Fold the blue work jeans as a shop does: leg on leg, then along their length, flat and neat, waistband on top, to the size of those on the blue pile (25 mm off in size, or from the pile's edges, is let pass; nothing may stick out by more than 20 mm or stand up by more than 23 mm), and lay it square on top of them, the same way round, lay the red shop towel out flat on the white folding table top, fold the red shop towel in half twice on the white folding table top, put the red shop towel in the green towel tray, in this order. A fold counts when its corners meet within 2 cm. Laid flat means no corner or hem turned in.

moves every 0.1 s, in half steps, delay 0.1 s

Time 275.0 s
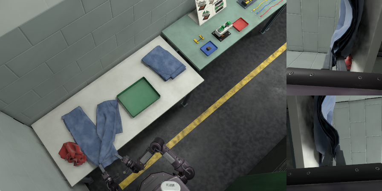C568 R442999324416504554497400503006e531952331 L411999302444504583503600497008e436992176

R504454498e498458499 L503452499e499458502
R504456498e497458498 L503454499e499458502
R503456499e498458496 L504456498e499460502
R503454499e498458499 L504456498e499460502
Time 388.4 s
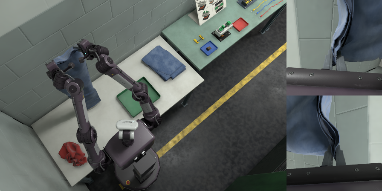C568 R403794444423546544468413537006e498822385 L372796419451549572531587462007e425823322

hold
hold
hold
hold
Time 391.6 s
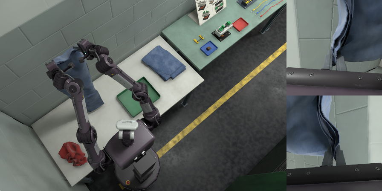C568 R403794444423546544468413537006e498822385 L372796419451549572531587462007e425823322

hold
hold
hold
hold
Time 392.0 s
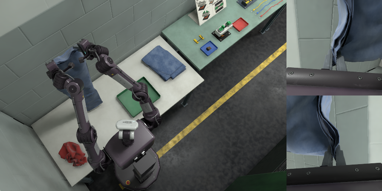C568 R403794444423546544468413537006e498822385 L372796419451549572531587462007e425823322

hold
hold
hold
hold
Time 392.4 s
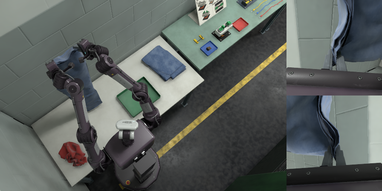C568 R403794444423546544468413537006e498822385 L372796419451549572531587462007e425823322

hold
hold
hold
hold
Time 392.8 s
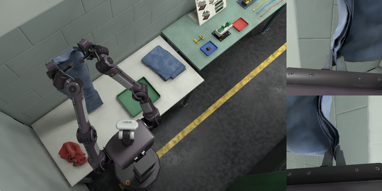C568 R403794444423546544468413537006e498822385 L372796419451549572531587462007e425823322

hold
hold
hold
hold
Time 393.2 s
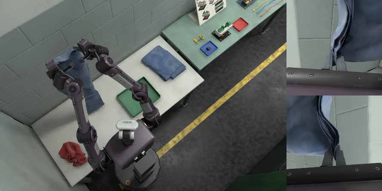C568 R403794444423546544468413537006e498822385 L372796419451549572531587462007e425823322

hold
hold
hold
hold
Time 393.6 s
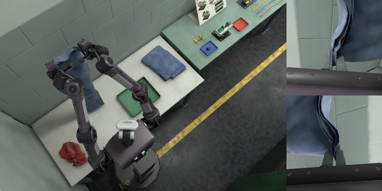C568 R403794444423546544468413537006e498822385 L372796419451549572531587462007e425823322

hold
hold
hold
hold
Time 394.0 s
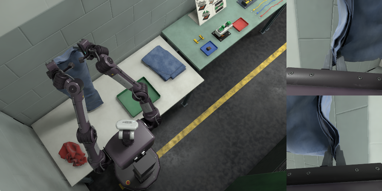C568 R403794444423546544468413537006e498822385 L372796419451549572531587462007e425823322

hold
hold
hold
hold
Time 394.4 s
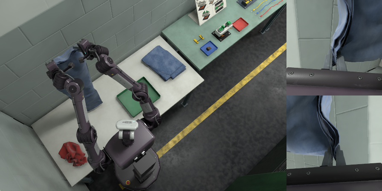C568 R403794444423546544468413537006e498822385 L372796419451549572531587462007e425823322

hold
hold
hold
hold
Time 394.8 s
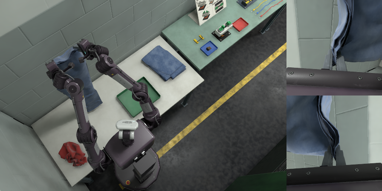C568 R403794444423546544468413537006e498822385 L372796419451549572531587462007e425823322

hold
hold
hold
hold
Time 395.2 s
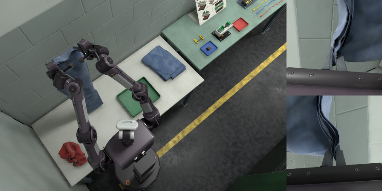C568 R403794444423546544468413537006e498822385 L372796419451549572531587462007e425823322

hold
hold
hold
hold
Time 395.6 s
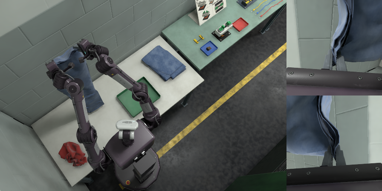C568 R403794444423546544468413537006e498822385 L372796419451549572531587462007e425823322

hold
hold
hold
hold
